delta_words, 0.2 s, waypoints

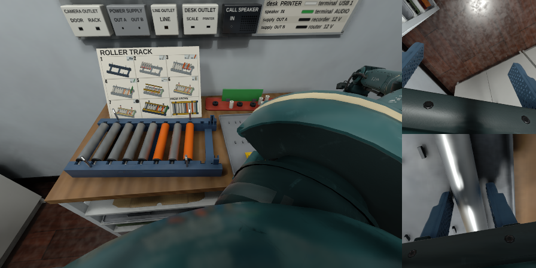R 563 431 491, 0 100 0, 100 0 8, 43. L -528 198 -78, 0 100 0, -65 0 -76, 110. Base. Head -50 45. Camera 455, 0 71 70, 100 0 0

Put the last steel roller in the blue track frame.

R right 0 close 24 L right 0 B500500500 E500500
